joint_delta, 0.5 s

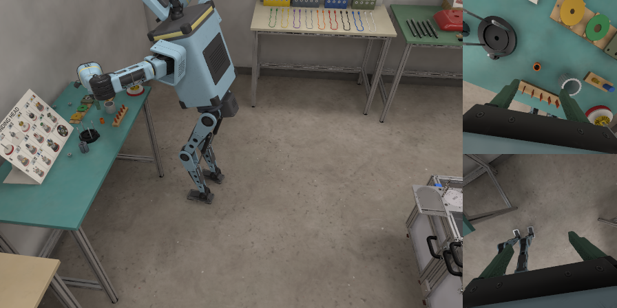R joints -12 117 19 135 98 -64 54, 330 -332 993, 0 1 -100, 0 -100 -1, 110. L joints 117 69 -109 114 -91 78 -110, 422 359 952, 0 0 -100, 43 -90 0, 80. Torso joints 469. Base. Camera -827 1626 2107, 25 -67 -70, -94 -34 -2

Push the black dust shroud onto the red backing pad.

R497501500499499502500500 L482595521387506515243500 B500500500
